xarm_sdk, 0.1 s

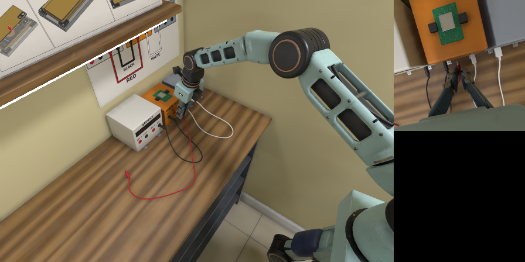R 686 -289 63, 24 -3 -97, -14 -99 0, 10. Camera 306 336 761, 30 -60 -74, -89 -46 2
arm.set_servo_cartesian([685.9, -289.0, 63.1, -180.0, -14.2, -8.0])
arm.set_gripper_position(60)

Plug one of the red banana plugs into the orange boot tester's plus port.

arm.set_servo_cartesian([692.4, -289.7, 63.4, -180.0, -14.1, -7.7])
arm.set_gripper_position(0)
